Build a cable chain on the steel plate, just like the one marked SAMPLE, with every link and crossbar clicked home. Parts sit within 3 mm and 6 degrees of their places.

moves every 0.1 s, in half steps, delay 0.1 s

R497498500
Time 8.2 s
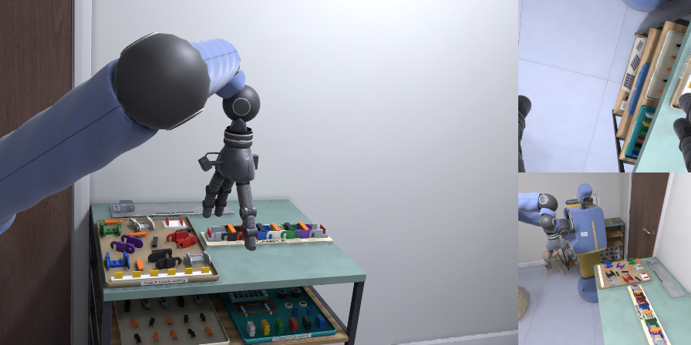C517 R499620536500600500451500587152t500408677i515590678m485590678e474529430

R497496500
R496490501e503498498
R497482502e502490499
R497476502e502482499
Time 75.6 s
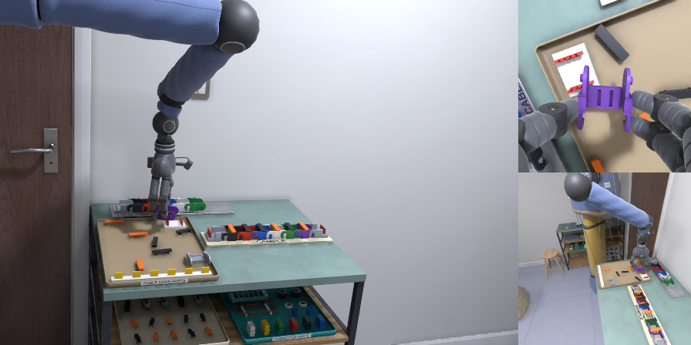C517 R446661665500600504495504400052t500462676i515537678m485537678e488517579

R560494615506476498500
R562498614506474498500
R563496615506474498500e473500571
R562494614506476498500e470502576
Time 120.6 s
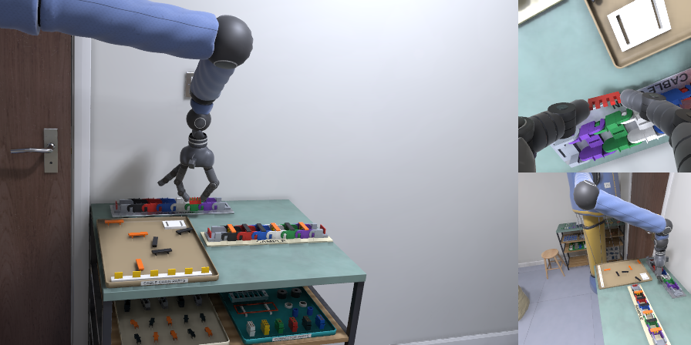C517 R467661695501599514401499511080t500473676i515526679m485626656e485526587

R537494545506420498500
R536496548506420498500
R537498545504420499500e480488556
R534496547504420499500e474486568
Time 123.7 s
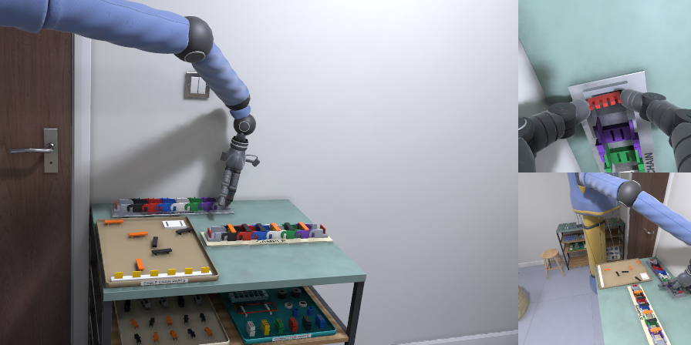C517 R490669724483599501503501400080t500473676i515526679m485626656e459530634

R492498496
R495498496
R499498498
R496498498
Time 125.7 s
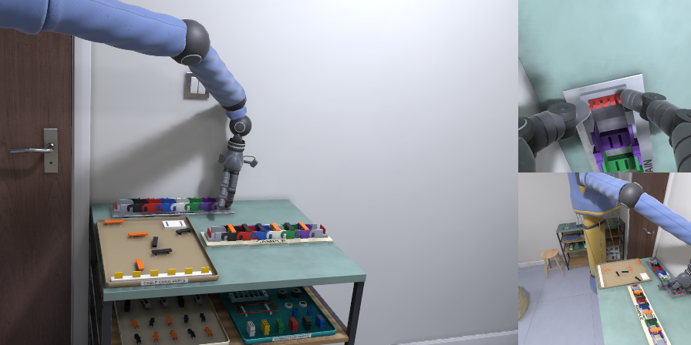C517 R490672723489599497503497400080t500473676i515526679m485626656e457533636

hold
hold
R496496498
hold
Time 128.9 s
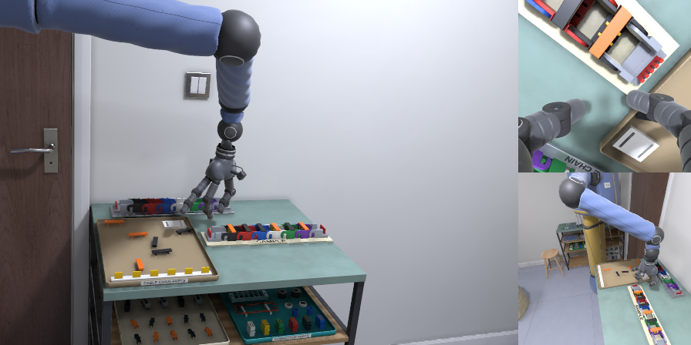C517 R483663666489599503436496423089t500468676i515533678m485626655e490523568

R481498363498550504500e507500361
R480498362498548504500e500496364
R480498365500548503500e492498360
R482500361500548503500e484498357
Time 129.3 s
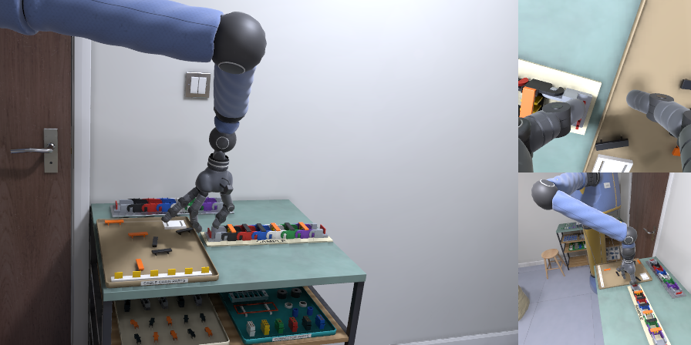C517 R480663638490599507413494451089t500468676i515533678m485626655e492523538

R480498362500548503500e477490361
R481496363498548504500
R483496379500544503500
R485500398500536503500
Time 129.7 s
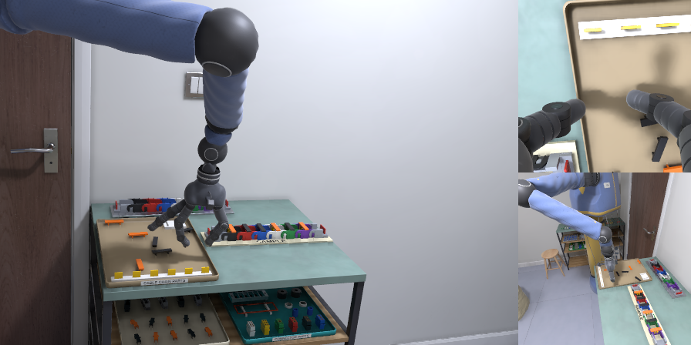C517 R476663609491599510401493485089t500468676i515533678m485626655e487521508

R489504426500526503500
R492506453500516503500
R496504478500508500500
R497500492
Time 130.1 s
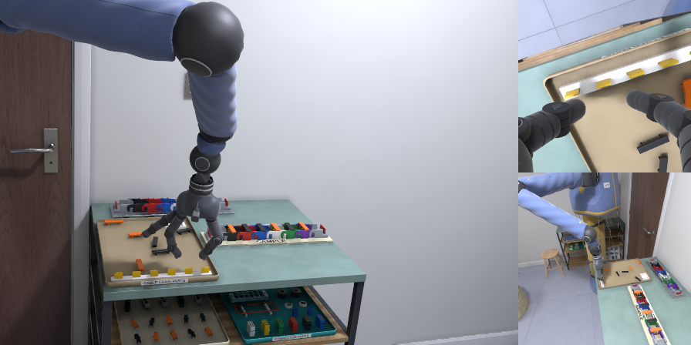C517 R474664592492599512401491506089t500468676i515533678m485626655e482519492

R497496500500500500500
hold
Rt500506500i500494500m500497503
Rt500510500i500488500m500483513
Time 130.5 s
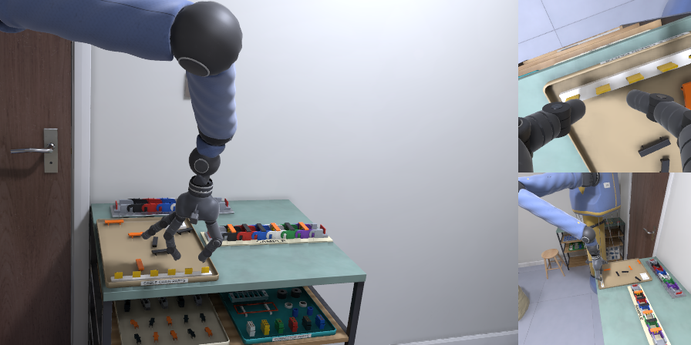C517 R474665591492599512401491507089t500468676i515533678m485626655e481519490

R497498500m500480515
Rm500479514
Rm500478512
hold
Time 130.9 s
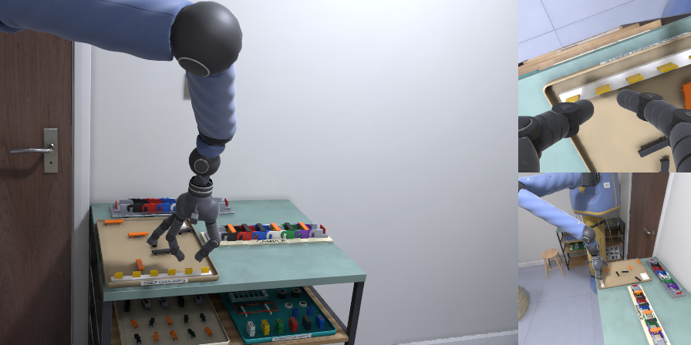C517 R474665591492599512401491507065t500477677i515522678m485607670e481519491

hold
hold
hold
hold
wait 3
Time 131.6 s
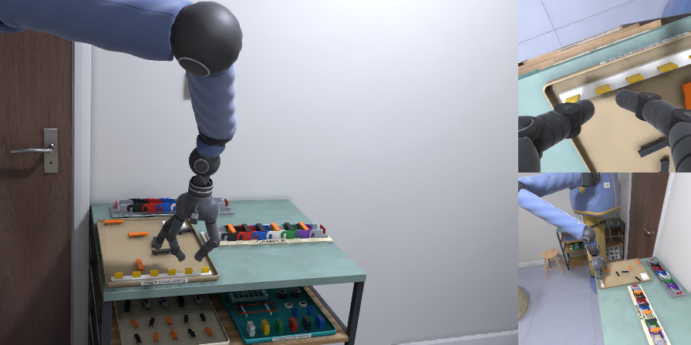C517 R474665591492599512401491507056t500478677i515521678m485591678e481519491

R497496502
hold
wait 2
R498504497
R498514497
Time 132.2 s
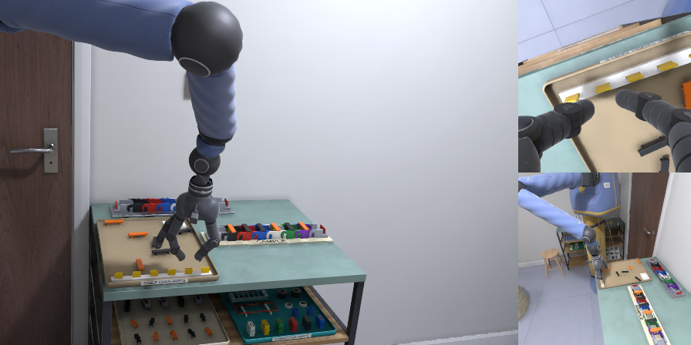C517 R474665592492599512401491507056t500478677i515521678m485591678e481519491

R498526497
R499532498
R497530500
R497518500
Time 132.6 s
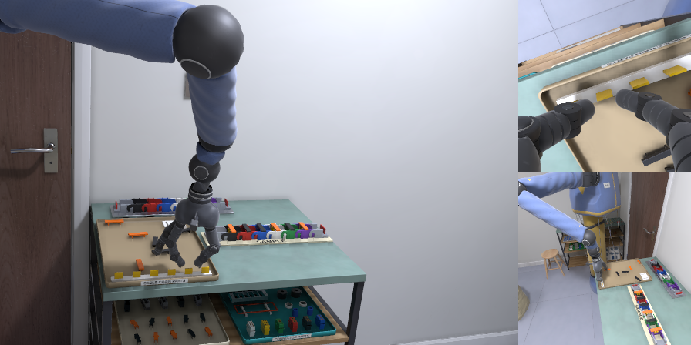C517 R474670591492599512401491507056t500478677i515521678m485591678e482520493

R497508500
hold
hold
hold
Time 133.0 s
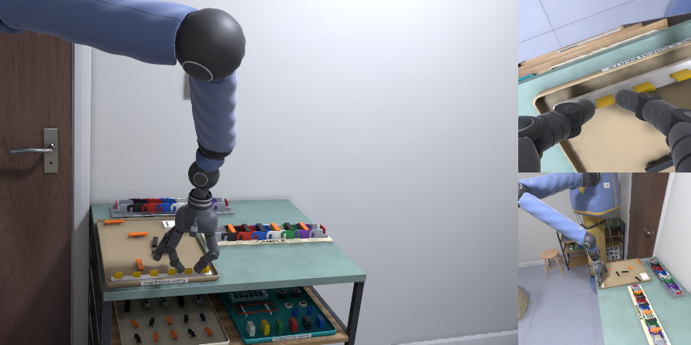C517 R474673591492599512401491507055t500478676i515521678m485591678e483521494

hold
Rt500506500i500494500
hold
hold
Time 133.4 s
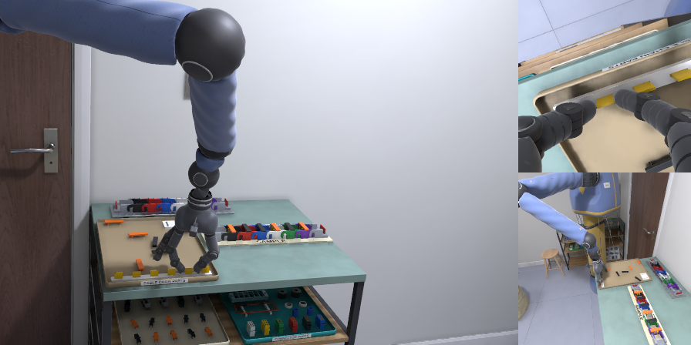C517 R474673591492599512401491507052t500481677i515518679m485591678e483521494

Rt500505500i500494499
Rt500507499i500492498
Rt500508498i500491497
Rt500509497i500490496
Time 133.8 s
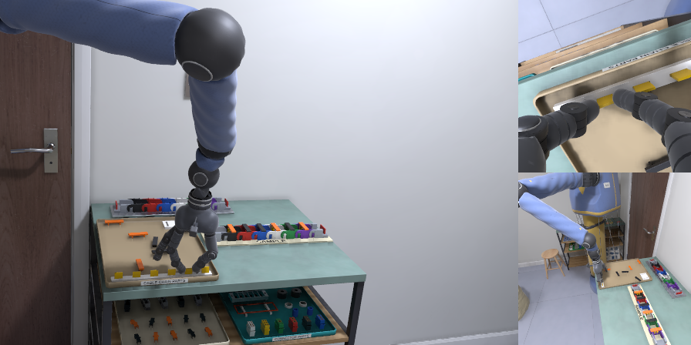C517 R474673591492599512401491507049t500483678i515518679m485591678e483521494

hold
Rt500509495
hold
hold
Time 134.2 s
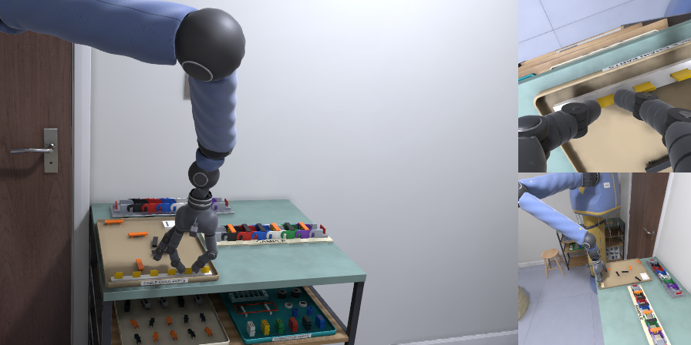C517 R475673591492599512401491507048t500485676i515519679m485591678e483521494

hold
R497492500
R497488500
R497486500
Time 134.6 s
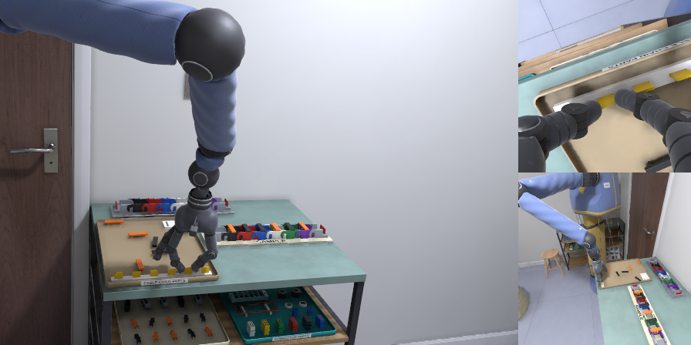C517 R474672591492599512401491507047t500485675i515519679m485591678e482521494

R499482498
R499474498
R497466500
R496456508
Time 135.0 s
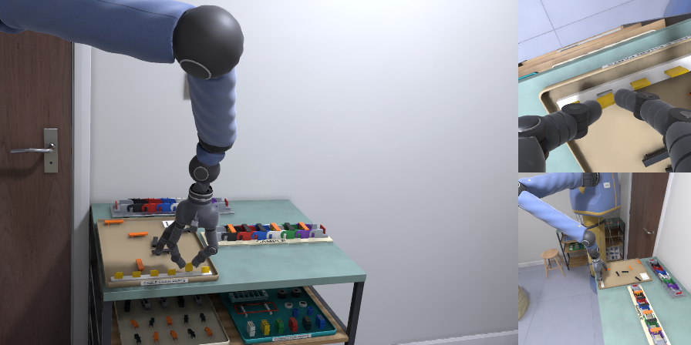C517 R475669591492599512401491507047t500485675i515519679m485591678e482520492

R498448524
R500460553502500499500
R499482581503500498500e524504565
R498494612502500496500
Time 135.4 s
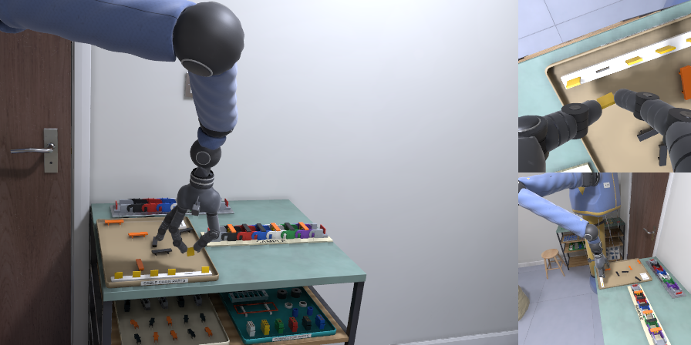C517 R475660599493599513401492507047t500485675i515519679m485591678e482519493

R499494634504500495500
R497496638504502495500
R497494638504502495500
R496494639504502495500e519514627
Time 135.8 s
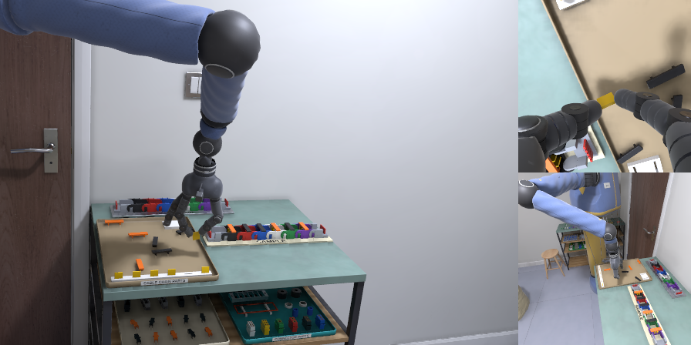C517 R475660626496599515400494507047t500485675i515519679m485591678e489522515

R492496642505500494500e513512629
R494496643505500494500e506514626
R495498642505502494500e499518627
R496500639505502494500
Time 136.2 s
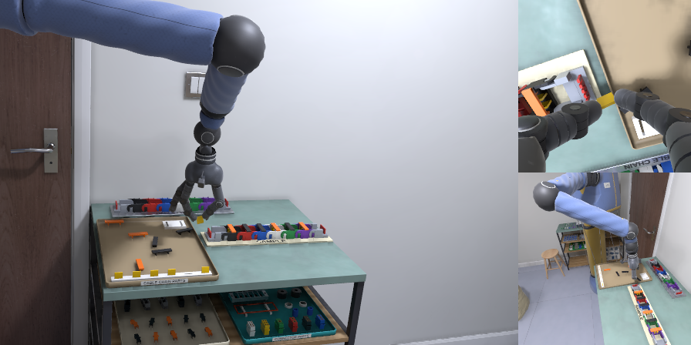C517 R475660656499598518400497508047t500486675i515519679m485591678e492525543

R493500636505502494500
R495498635505500494500
R498496635505500494500e477514621
R499496637505502494500e471510623
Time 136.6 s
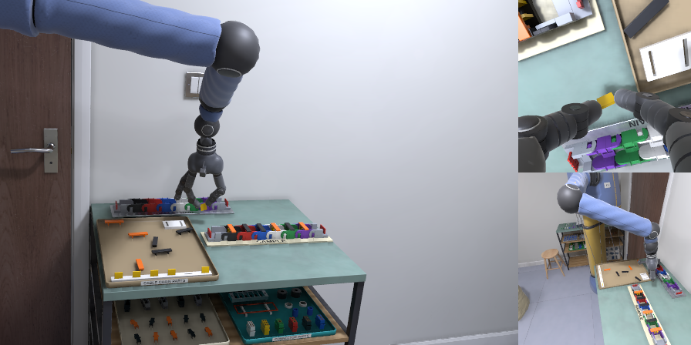C517 R475661686502598520400501508047t500486675i515519679m485591678e489529568

R499494637505502494500
R497496621505502494500
R494502598
R495514566504500495500
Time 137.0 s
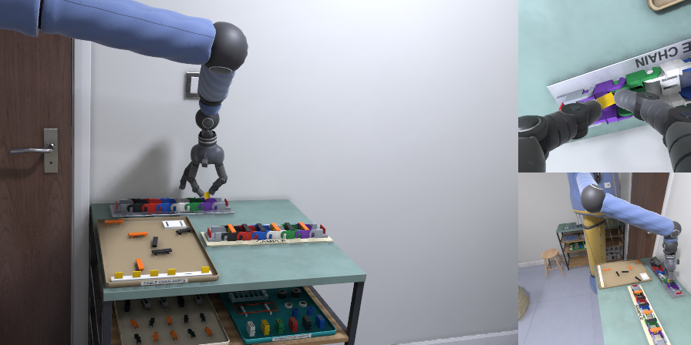C517 R475661713506597523401504510047t500486675i515519679m485591678e483531593

R496524541
R498528517
R496522505
R499512498
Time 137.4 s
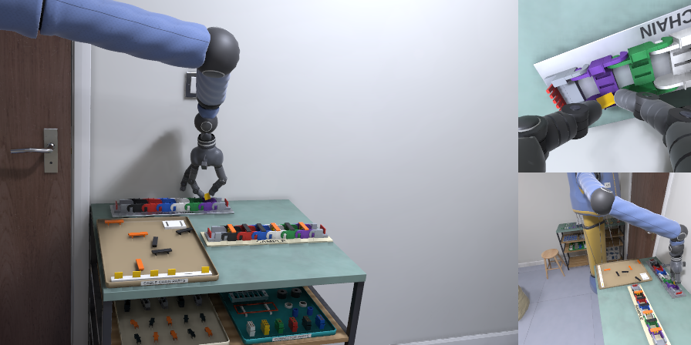C517 R474666721507597523401505509047t500486675i515519679m485591678e478535603

hold
hold
R496496498
hold
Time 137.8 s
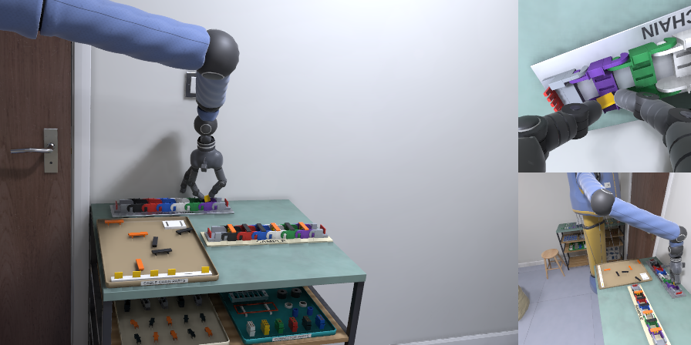C517 R474667721507597524401505509047t500486675i515519679m485591678e478536603

hold
hold
R499496498
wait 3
R502504499493504510500
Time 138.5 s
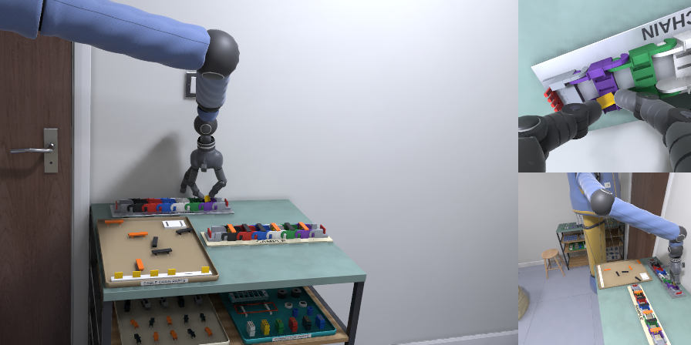C517 R474667721507597524401505510047t500486675i515519679m485591678e478536603

R506508498489506521500e482508536
R503506498491504517500e485508527
R499502496
R495500496
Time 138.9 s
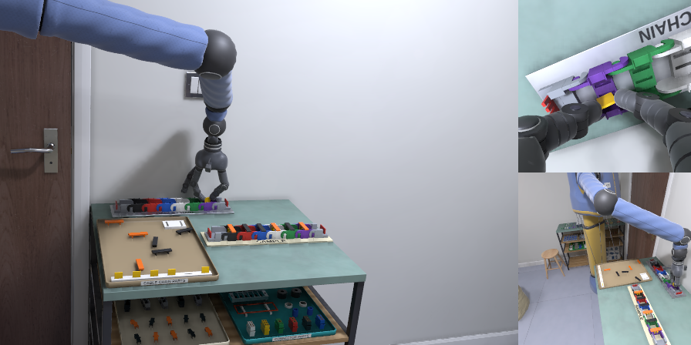C517 R475669721498598518401496512047t500486675i515520679m485591678e476536606

R496498501
hold
R498498497
R499498498
